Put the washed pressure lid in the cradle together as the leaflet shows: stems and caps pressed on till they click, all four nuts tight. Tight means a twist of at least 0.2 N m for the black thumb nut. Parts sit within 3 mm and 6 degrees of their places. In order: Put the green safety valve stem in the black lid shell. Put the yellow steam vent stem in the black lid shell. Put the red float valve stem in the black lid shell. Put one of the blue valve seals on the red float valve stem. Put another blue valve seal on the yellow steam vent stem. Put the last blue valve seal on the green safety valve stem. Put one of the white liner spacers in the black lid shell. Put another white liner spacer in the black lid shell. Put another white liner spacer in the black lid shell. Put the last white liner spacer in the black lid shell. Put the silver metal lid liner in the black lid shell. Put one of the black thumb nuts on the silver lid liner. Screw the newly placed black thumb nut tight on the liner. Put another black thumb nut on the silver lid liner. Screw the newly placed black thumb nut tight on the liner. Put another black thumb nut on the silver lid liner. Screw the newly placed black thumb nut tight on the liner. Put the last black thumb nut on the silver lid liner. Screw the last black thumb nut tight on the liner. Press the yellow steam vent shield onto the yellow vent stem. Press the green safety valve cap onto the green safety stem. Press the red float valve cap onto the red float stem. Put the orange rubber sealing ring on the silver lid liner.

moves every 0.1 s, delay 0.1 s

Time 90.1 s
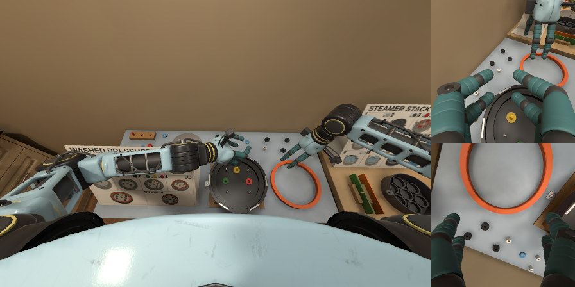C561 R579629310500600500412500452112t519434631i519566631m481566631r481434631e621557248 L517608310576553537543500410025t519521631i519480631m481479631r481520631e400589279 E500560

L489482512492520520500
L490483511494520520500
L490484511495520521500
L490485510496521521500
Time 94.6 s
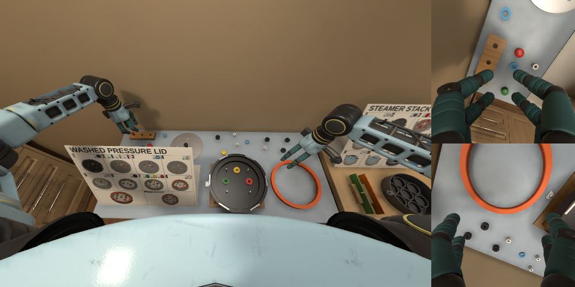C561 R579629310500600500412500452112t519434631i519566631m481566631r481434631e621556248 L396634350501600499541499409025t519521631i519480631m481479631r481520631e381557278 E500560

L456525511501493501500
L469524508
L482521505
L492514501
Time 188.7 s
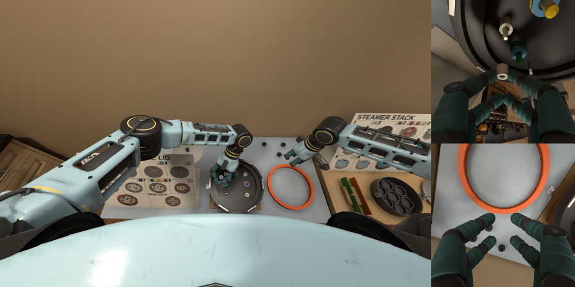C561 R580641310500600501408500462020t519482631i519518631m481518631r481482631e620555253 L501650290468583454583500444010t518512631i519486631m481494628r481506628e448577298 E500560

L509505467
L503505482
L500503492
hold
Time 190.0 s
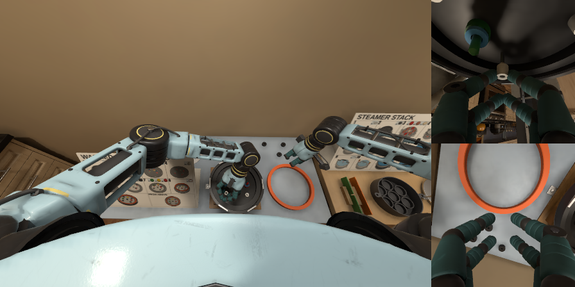C561 R580641310500600501408500462020t519482631i519518631m481518631r481482631e620555253 L505654277468582454582500443010t518512631i519486631m481495628r481506628e451581295 E500560

L499513499
L499512499
L499509499
L500506499
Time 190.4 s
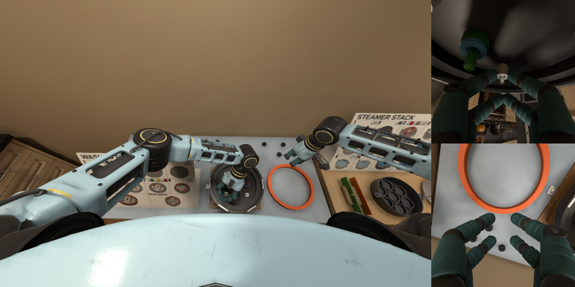C561 R580641310500600501408500462020t519482631i519518631m481518631r481482631e620555253 L505659277468582454582500443010t518512631i519486631m481495628r481506628e453583293 E500560

hold
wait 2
L499499499t500491496i500516493m500507496r500492496
L499498499t500497499i500505498m500502499r500497499
L499495500t500501500i500499500m500499500r500501500
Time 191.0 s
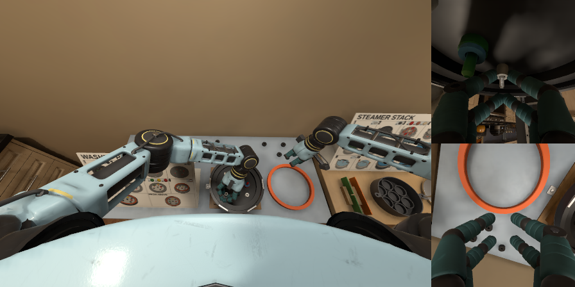C561 R580641310500600501408500462020t519482631i519518631m481518631r481482631e620555253 L505660277468583454582500443010t518512631i519486631m481495628r481506628e453584293 E500560

L499491500t500503500i500497500m500497500r500503500
L498486500t500504500i500496500m500496500r500504500
L497481500m500497500
L494475505500499500500t500502500i500499500m500496501r500505501e489487510
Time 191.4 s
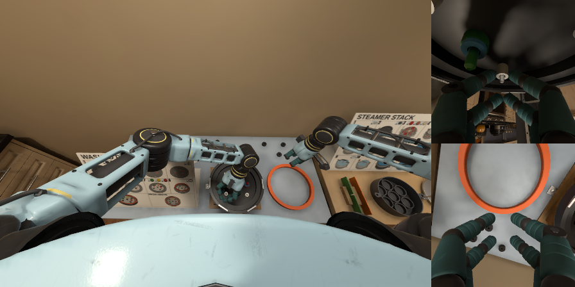C561 R580641310500600501408500462020t519482631i519518631m481518631r481482631e620555253 L505658277468583454582500443016t518515631i519483631m481492628r481509628e452583294 E500560

L488473511501498499500t500506500i500496500m500490502r500510502e484484513
L477478523503495498500t500509500i500493500m500486503r500514502
L467486533504492497500m500488502
L461496542506489497500m500492501r500508501
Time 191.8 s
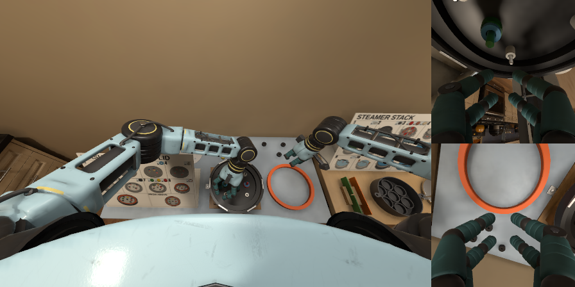C561 R579641310500600501408500462020t519482631i519518631m481518631r481482631e619555253 L501650281470584455584500445027t518522631i519478631m481483630r481518630e445578298 E500560

L459503545507488496500
L459506545509486496500t500501500
L460508544510485496500m500498500
L461508543510484497500
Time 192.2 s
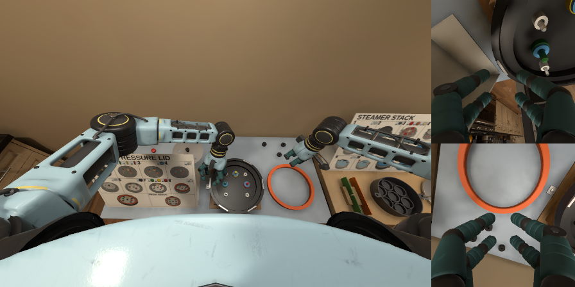C561 R580641310500600501408500462020t519482631i519518631m481518631r481482631e620555252 L489649296481589458591499458035t518526631i519474631m481475631r481525631e430575300 E500560

L462509544511484497500e466491496
L462509544511484497500
L461509544511485498500
L461510544510486498500
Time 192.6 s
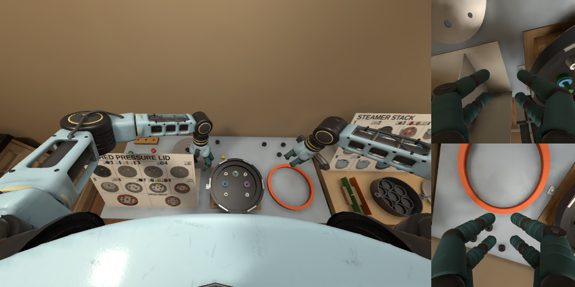C561 R580641310500600501408500462020t519482631i519518631m481518631r481482631e620555252 L476653312492594467597500476036t518526631i519474631m481474631r481526631e417572299 E500560

L462511544510487499500
L464514542509489500500
L467516538507491500500
L475518528505494500500
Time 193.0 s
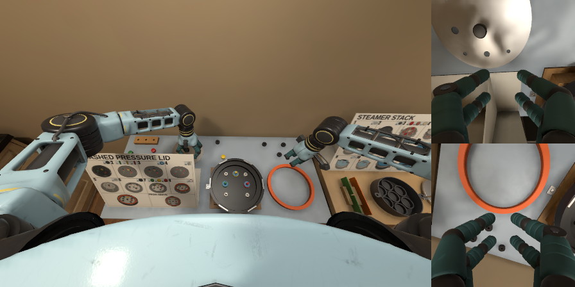C561 R580641310500600501408500462020t519482631i519518631m481518631r481482631e620555252 L463657328498597476600500492036t518526631i519474631m481474631r481526631e410572297 E500560

L484517518
L492512508
L497506502
hold
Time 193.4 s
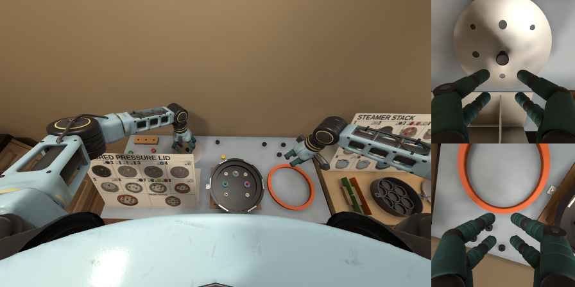C561 R580641310500600501408500462020t519482631i519518631m481518631r481482631e620555252 L457663336500598480600500497036t518526631i519474631m481474631r481526631e412574296 E500560

hold
hold
L499507498500499500500
L499514498
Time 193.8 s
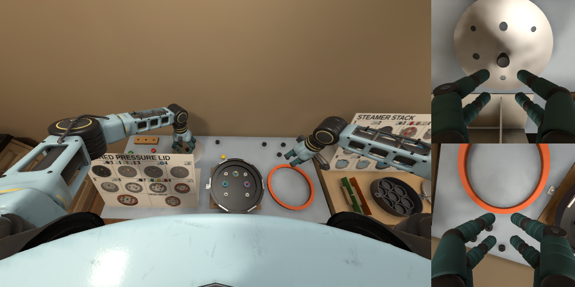C561 R580641310500600501408500462020t519482631i519518631m481518631r481482631e620555252 L456663337500598481600500497036t518526631i519474631m481474631r481526631e412574296 E500560

L499520498500499500500e511508500
L500522498500499500500e512509499
L500519498e511508500
L499515498t500494500i500506500m500505500r500494500
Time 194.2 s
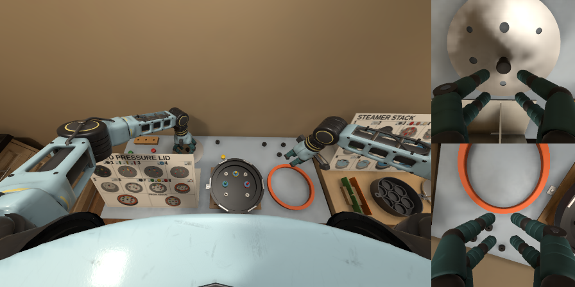C561 R580641310500600501408500462020t519482631i519518631m481518631r481482631e620555252 L456669336500598480600500499036t518526631i519474631m481474631r481526631e415577296 E500560

L499508499501501500500t500488500i500513500m500511500r500488500
L498503500501502500500t500488500m500511500r500488500
L499500499t500493500i500506499m500511500r500493500
L499500499t500501500i500501499m500504500r500495500
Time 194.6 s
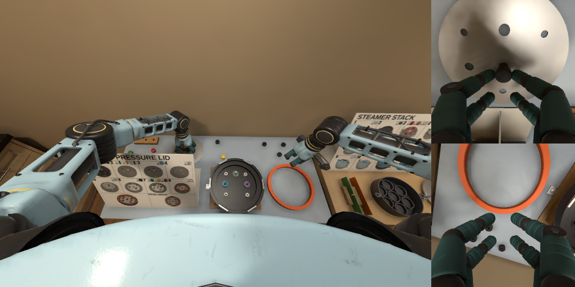C561 R580641310500600501408500462020t519482631i519518631m481518631r481482631e620554252 L456673336500598480600500498018t518517631i519483632m481482631r481517631e417578296 E500560

L499500499m500504500
Lt500490496i500514495m500509496r500490495
L499498499t500482493i500525489m500520490r500479489
L499496499t500476489i500533482m500526484r500473483
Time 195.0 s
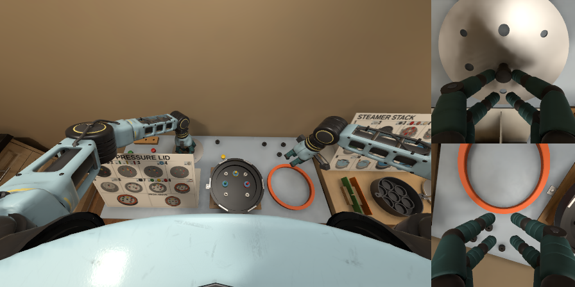C561 R580641310500600501408500462020t519482631i519518631m481518631r481482631e620554252 L456673336499598481600500497018t518517631i519483631m481489630r481510630e417578296 E500560

L499493499m500521487r500479487
L499490499t500479490
L499486499
L499480499
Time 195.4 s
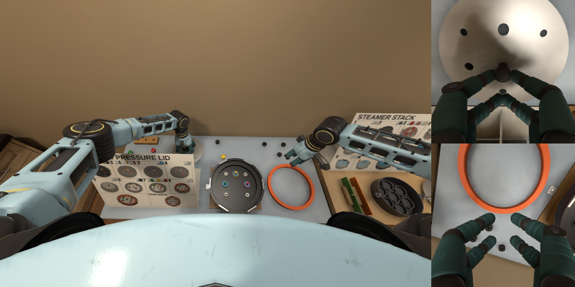C561 R580641310500600501408500462020t519482631i519518631m481518631r481482631e620554252 L456672336499598481600500497015t518515631i519484631m481494628r481505627e416577296 E500560

L500473499500501499500
L501465498500503500500
L507456493500511500500
L514451487500520500500e491476506
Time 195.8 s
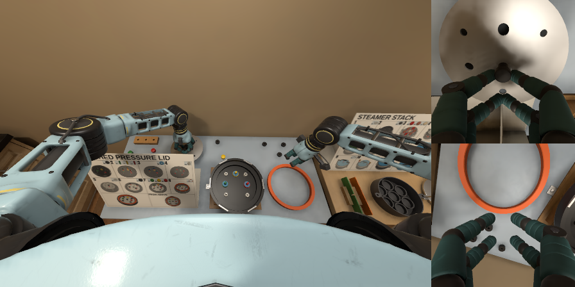C561 R580641310500600501408500462020t519482631i519518631m481518631r481482631e620554252 L456663336500598481600500496015t518515631i519484631m481494628r481505627e411574296 E500560

L526458476499529500500e500479508
L537470467499535500500e512487510
L545484461499540500500e522494511
L549492458499543500500
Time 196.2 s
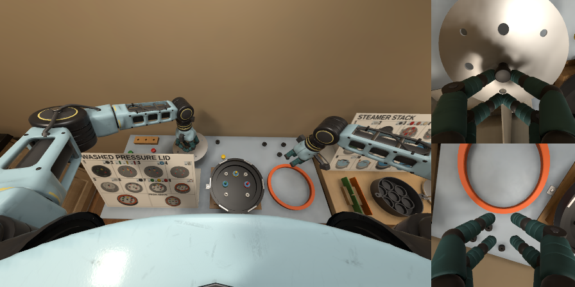C561 R580641310500600501408500462020t519482631i519518631m481518631r481482631e620554252 L464649330494598482594500467015t518515631i519484631m481494628r481505627e410566298 E500560

L550497458499545500500
L550499458500546500500
L551499459500545500500
L552499459500544499500e548502506
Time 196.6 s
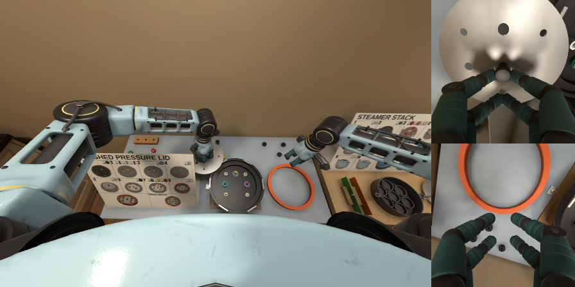C561 R580641310500600501408500462020t519482631i519518631m481518631r481482631e620554252 L481647316485598487564500423015t518515631i519484631m481494628r481505627e421567302 E500560

L552499459499541499500e551502503
L552499459500538499500e553501500
L548500461500531499500
L543501465500524499500
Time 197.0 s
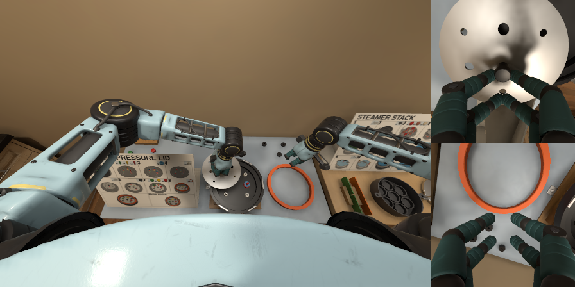C561 R580641310500600501408500462020t519482631i519518631m481518631r481482631e620555252 L497647304481598495524500403014t518515631i519484631m481494628r481505627e438568303 E500560

L533503473500514499500
L524504481
L513503488
hold
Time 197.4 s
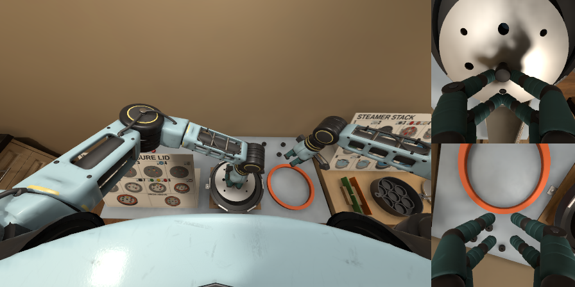C561 R579641310500600501408500462020t519482631i519518631m481518631r481482631e619555253 L511648293480598500497500400014t518515631i519484631m481494628r481505627e451570300 E500560

hold
hold
L498501499
L498503499
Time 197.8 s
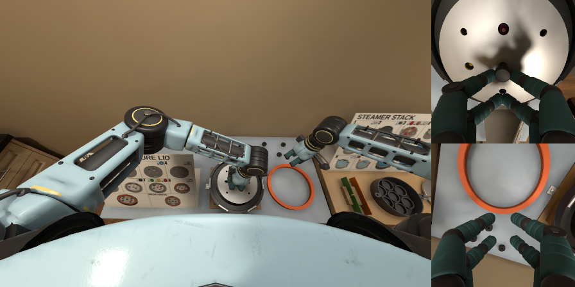C561 R580641310500600501408500462020t519482631i519518631m481518631r481482631e620555253 L514649291481598500497500400014t518515630i519484631m481494628r481505627e453570300 E500560

L498505499
L498506499
L498507499
L499508499
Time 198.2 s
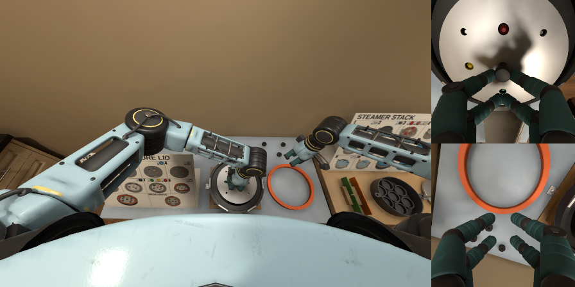C561 R580641310500600501408500462020t519482631i519518631m481518631r481482631e620555253 L514651291481598500497500400014t518515630i519484631m481494628r481505627e453571299 E500560

L499508499
L499508498
L499507498
L499506498
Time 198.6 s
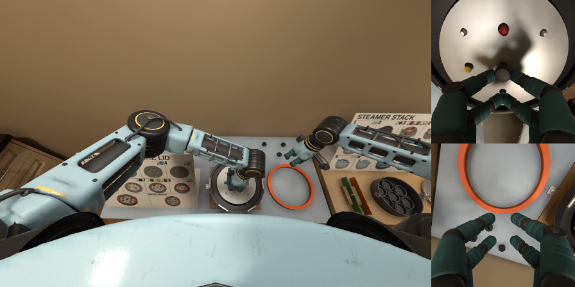C561 R580641310500600501408500462020t519482631i519518631m481518631r481482631e620555253 L514655291480598500497500400014t518515630i519484631m481494628r481505627e453573299 E500560

hold
L499501499
hold
hold
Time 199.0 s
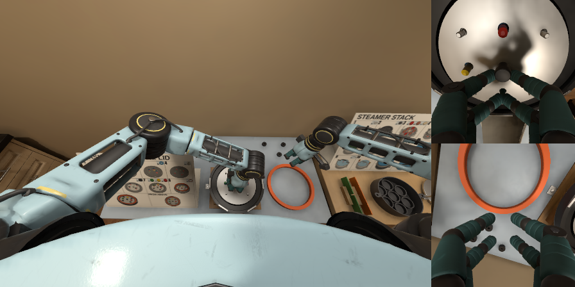C561 R580641310500600501408500462020t519482631i519518631m481518631r481482631e620555253 L514656291481598500497500400014t518515630i519484631m481494628r481505627e453574298 E500560

R499504505t500491500i500509500m500509500r500491500 L499499499500500500500t500489496i500518493m500511495r500489495
R499509512 L499498499t500499500i500499500m500501500r500501500
R500517523502501500500 L500495499t500502500i500498500m500498500r500502500
R500524533503502501500 L500491500t500504500i500496500m500496500r500504500
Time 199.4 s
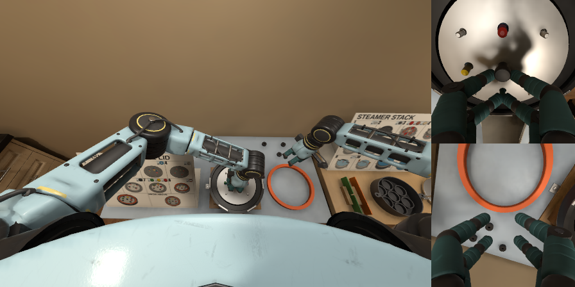C561 R580643313500600501408500462034t519474631i519525631m481525631r481475631e619556255 L514656291480598500497500400017t518516631i519482632m481493628r481506628e453574298 E500560

R501529540504503501500 L500486500t500510500i500492499m500488501r500512501
R501532544505504502500m500501500 L499481500t500509500m500486502r500514502
R502532544505504501500 L495479507t500505500i500496500m500488502r500513502
R502530540505503501500 L489479516m500492502r500509502e488486508
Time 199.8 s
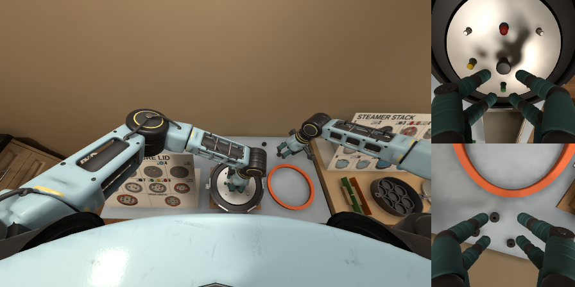C561 R580654327498600504406499465038t519473631i519527631m481527631r481473631e614561264 L514651291481598500497500400034t518525631i519475631m481482630r481518629e453572299 E500560

R501525530504502500500 L480483529500500499500m500495501e479484510
R501520518503501500500 L473486539500500497500e470483511
R500512509 L465489543500500496500e460487509
L459490542500500496500r500501500e456487507
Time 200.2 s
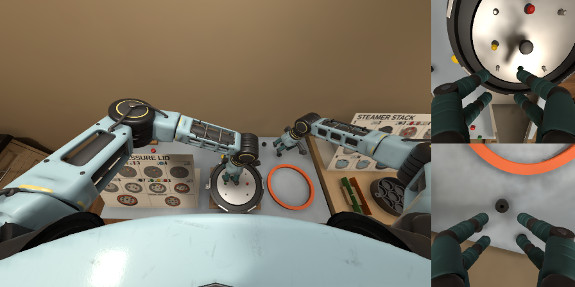C561 R581663337497600507405500467038t519473631i519527631m481527631r481473631e608568272 L507645302483599500497500400034t518525631i519475631m481476631r481524631e446567302 E500560

L454491539500500496500
L451491535500500495500
L448491531500500495500
L447492528500500495500
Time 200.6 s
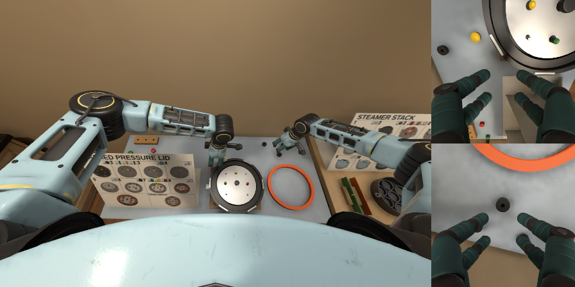C561 R581664338497600508405500467038t519473631i519527631m481527631r481473631e608568272 L494642314488599500497500400034t518525631i519475631m481475631r481525631e429563304 E500560

L446492526500500495500
L446492524500500495500e454489486
L446492524500500495500e457489484
L447492523500500496500e462490483
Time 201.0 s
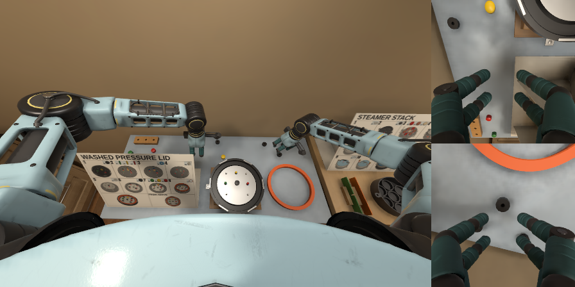C561 R582664338497600508405500467038t519473631i519527631m481527631r481473631e608569272 L474639325496600500496500400034t518525631i519475631m481475631r481525631e411559300 E500560

L449495522500500496500e466493482
L454499519
L464506514
L476510509
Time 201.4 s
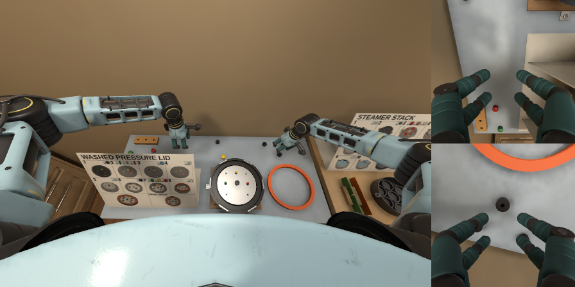C561 R582664338497600508405500467038t519473631i519527631m481527631r481473631e608568272 L459638332500600500496500400034t518525631i519475631m481475631r481525631e398556294 E500560

L488509504
hold
hold
hold
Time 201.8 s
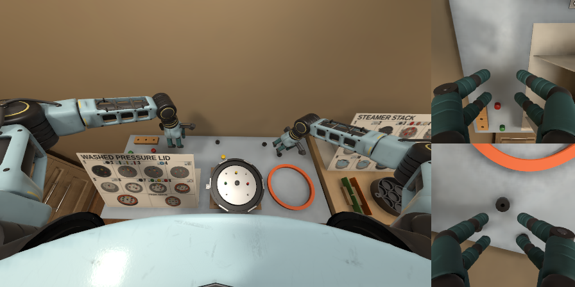C561 R582664338497600508405500467038t519473631i519527631m481527631r481473631e608569272 L453641335500600500496500400034t518525631i519475631m481475631r481525631e396557292 E500560

hold
hold
R500508499
R500516499500501500500
R500524499
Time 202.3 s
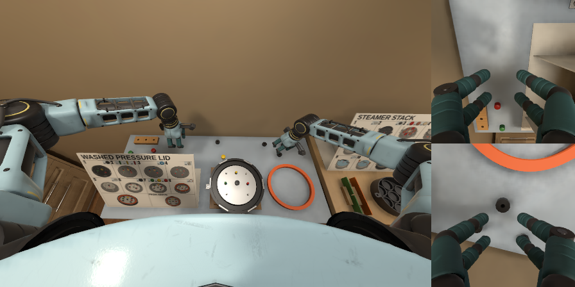C561 R582664338497600508405500467038t519473631i519527631m481527631r481473631e608569273 L453641335500600500496500400034t518525631i519475631m481475631r481525631e396557293 E500560

R499525498
R499522498
R499516498t500507500i500494500m500494500r500506500
R499509498501499500500t500513500i500488500m500488500r500512500
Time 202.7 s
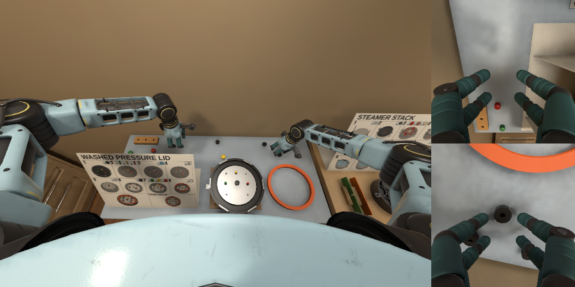C561 R582674337497600508405500468037t519473631i519527631m481527631r481473631e605573274 L453641335500600500496500400034t518525631i519475631m481475631r481525631e396557292 E500560

R500504499501498500500t500512500i500488500m500488500r500512500
Rt500503499i500497499m500496499r500504499
Rt500504498i500493497m500495498r500505498
Rt500507496i500487495m500492496r500508496
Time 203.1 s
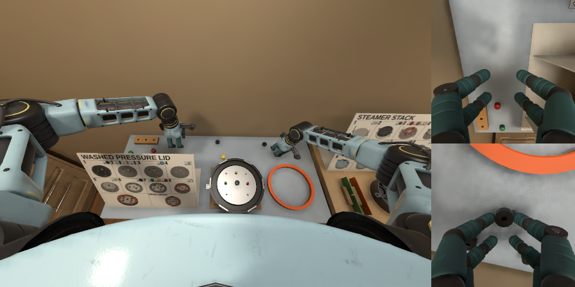C561 R582675338497600508406500467023t519482632i519521632m481516631r481484631e604574275 L453641335500600500496500400034t518525631i519475631m481475631r481525631e396557293 E500560

Rm500492496r500509496
R499498499t500509497i500485495m500492497r500508497
R499496498
R499493498
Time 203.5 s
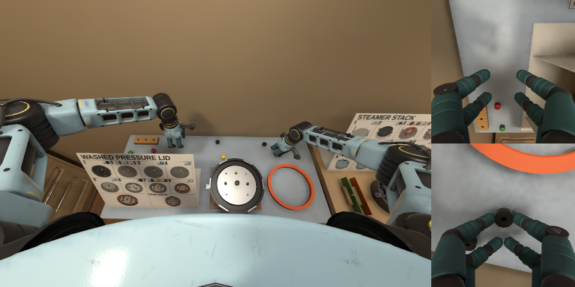C561 R582675337497600508406500467021t519483630i519520631m481508627r481493627e604574274 L453641335500600500496500400034t518525631i519475631m481475631r481525631e396557292 E500560

R499489498m500499500r500501500
R499485499
R499481498e506489500
R491478494
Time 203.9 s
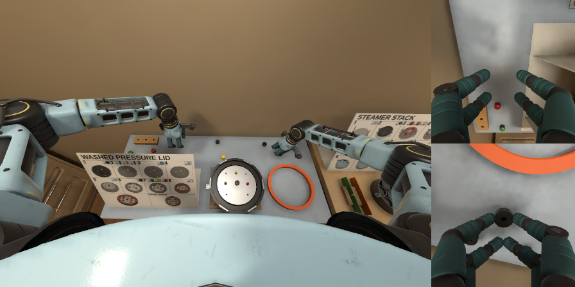C561 R582671337497600509406500467021t519483631i519520631m481507627r481493627e605573274 L453641335500600500496500400034t518525631i519475631m481475631r481525631e396557293 E500560

R482476488
R469477480500499500500
R459478474500498500500
R452480469499498500500
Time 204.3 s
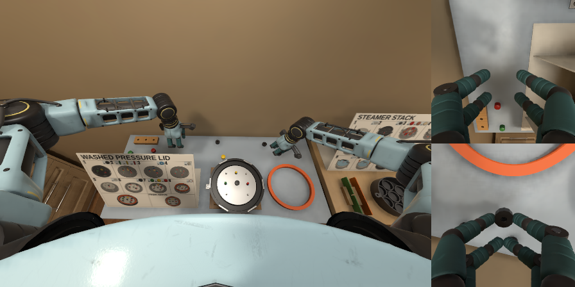C561 R576664334497600509406500466021t519483631i519520631m481507627r481493627e608568272 L453641335500600500496500400034t518525631i519475631m481475631r481525631e396557292 E500560

R448482467499497500500
R446483467
R445485467499497500500
R445486466500497501500
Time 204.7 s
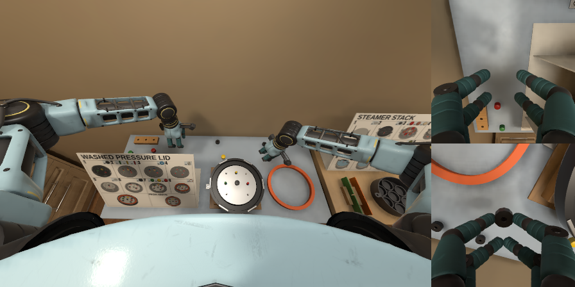C561 R557657323498600509407501463021t519483631i519519631m481507627r481493627e609568271 L453641335500600500496500400034t518525631i519475631m481475631r481525631e396557293 E500560

R446487465500497501500e487507514
R447488466
R451490469499498500500
R462496476
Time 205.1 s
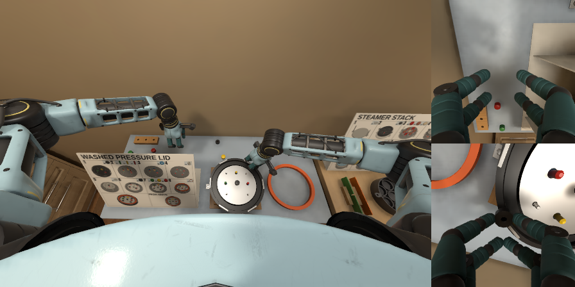C561 R538653311497600509408501461021t519483630i519519631m481507627r481493627e606570275 L453641335500600500496500400034t518525631i519475631m481475631r481525631e396557293 E500560

R474502482
R486504489
hold
hold
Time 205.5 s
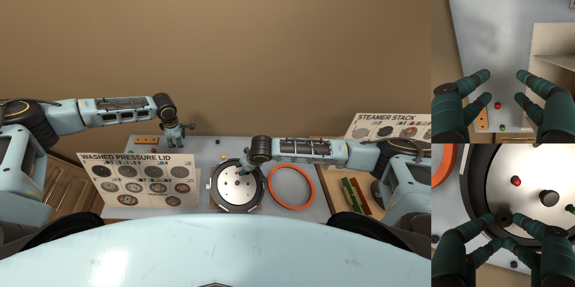C561 R530653306497600508408501460021t519483630i519519631m481507627r481493627e601574279 L453641335500600500496500400034t518525631i519475631m481475631r481525631e396557293 E500560

hold
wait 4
R500499500
hold
hold
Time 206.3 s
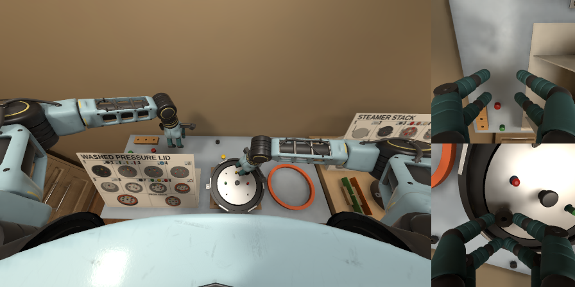C561 R529653306497600508409500460021t519483630i519519631m481507627r481493627e600574279 L453641335500600500496500400034t518525631i519475631m481475631r481525631e396557293 E500560

hold
R501502499
R502504500
R502505499
R501506499
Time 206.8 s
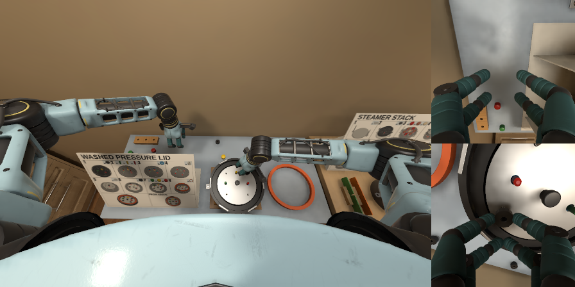C561 R530654306497600508409500460021t519483630i519519631m481507627r481493627e600574279 L453641335500600500496500400034t518525631i519475631m481475631r481525631e396557293 E500560

R500506499
R499506499
R500506499
R500505499
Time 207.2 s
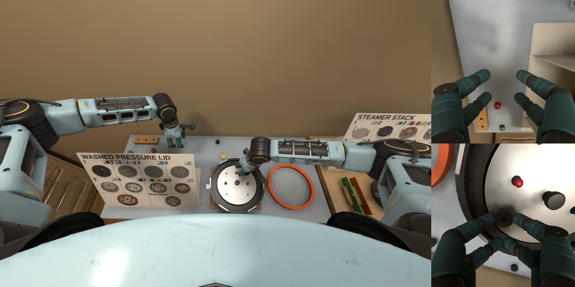C561 R530656306497600508408500460021t519483630i519519631m481507627r481493627e600575279 L453641335500600500496500400034t518525631i519475631m481475631r481525631e396557293 E500560

hold
hold
hold
R504500499501519500500t500514495i500476490m500490495r500510495
R507500499501540500500t500522490i500465481m500479487r500521487
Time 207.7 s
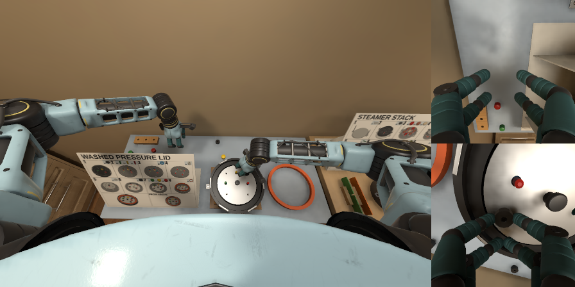C561 R530657306497600508408500460020t519483630i519519631m481507627r481493627e600576279 L453641335500600500496500400034t518525631i519475631m481475631r481525631e396557293 E500560

R510500498500558500500t500523489i500463478m500478486r500522486
R511501497500567500500t500523489i500463478e500510492
R511501495500572500500t500522490i500464480m500480487r500520487
R510501493500573500500m500480488r500520488
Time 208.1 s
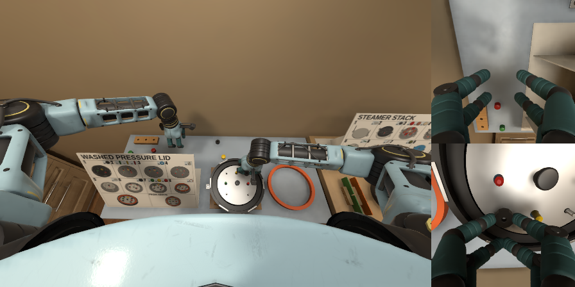C561 R532657306501600508400500506019t518484630i519519630m481505626r481495626e600579276 L453641335500600500496500400034t518525631i519475631m481475631r481525631e396557292 E500560

R508501491500574500500i500465480m500481488r500519488
R506501489500574499500
R503500488500574499500t500521491i500466482m500481489e496514490
R501500488500572499500t500516494i500473488m500486492r500514492e496513490
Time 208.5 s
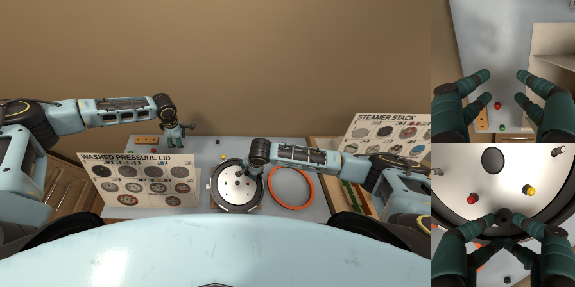C561 R535657304507600504451500587019t518484630i519519630m481505626r481495626e600583273 L453641335500600500496500400034t518525631i519475631m481475631r481525631e396557293 E500560

R499500488500568500500t500505498i500490497m500495498r500505498e497512490
R498500490500557500500t500499500i500501500m500501500r500499500
R499499496500520500500t500497500i500503500m500503500r500497500
R501497503500480500500t500495500i500504500m500505500r500495500
